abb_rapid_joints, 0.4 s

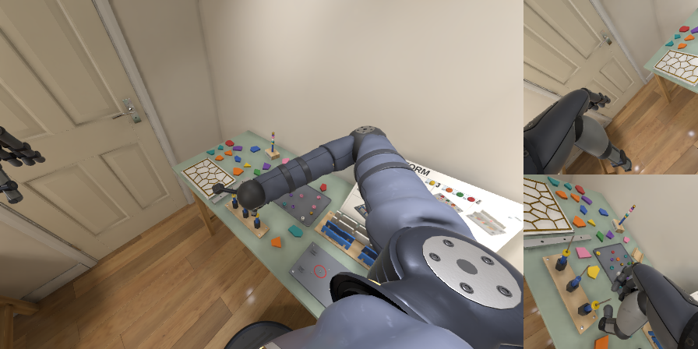R joints 83 48 -105 126 44 -99 128, 455 -223 142, 1 1 -100, 71 -70 0, 15, tips 18 26 106, 17 68 108, 6 44 70, -10 41 60, -21 39 55. L joints 77 36 -35 106 55 -115 42, 549 217 439, 0 0 -100, -100 0 0, 96, tips 15 12 123, 21 -106 124, 4 -106 125, -13 -107 122, -28 -104 102. Torso joints 747. Base. Head -31 44. Camera 121 -42 663, 62 -37 -69, -51 -86 0
T_ROB_R: MoveAbsJ [83.1,47.5,-105.4,126.5,43.8,-98.9,127.6], vmax, fine, tool0;
T_ROB_R: g_MoveTo 14.7;
T_ROB_R: Set_thumb [17.5,26.0,106.4];
T_ROB_R: Set_index [17.1,67.7,108.2];
T_ROB_R: Set_middle [6.4,43.7,69.8];
T_ROB_R: Set_ring [-10.1,40.6,60.4];
T_ROB_R: Set_little [-21.2,39.3,55.1];
T_ROB_L: MoveAbsJ [77.2,36.3,-35.1,105.8,55.0,-115.2,42.2], vmax, fine, tool0;
T_ROB_L: g_MoveTo 96.0;
T_ROB_L: Set_thumb [15.1,12.0,123.1];
T_ROB_L: Set_index [21.1,-105.7,124.2];
T_ROB_L: Set_middle [4.0,-106.2,125.3];
T_ROB_L: Set_ring [-12.6,-106.9,121.5];
T_ROB_L: Set_little [-28.1,-104.4,102.2];
Set_torso [747.2];
Set_base [0.0,0.0,0.0];
Set_head [-30.8,43.5];

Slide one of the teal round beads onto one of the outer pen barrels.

T_ROB_R: MoveAbsJ [87.2,61.3,-106.7,128.7,40.4,-85.2,107.1], vmax, fine, tool0;
T_ROB_R: g_MoveTo 15.1;
T_ROB_R: Set_thumb [17.5,25.4,106.4];
T_ROB_R: Set_index [17.0,67.9,108.1];
T_ROB_R: Set_middle [6.4,43.7,73.2];
T_ROB_R: Set_ring [-9.4,38.6,63.3];
T_ROB_R: Set_little [-21.1,38.9,59.0];
T_ROB_L: MoveAbsJ [77.3,36.2,-35.1,105.7,55.0,-115.3,42.2], vmax, fine, tool0;
Set_torso [746.3];
Set_head [-30.7,43.6];
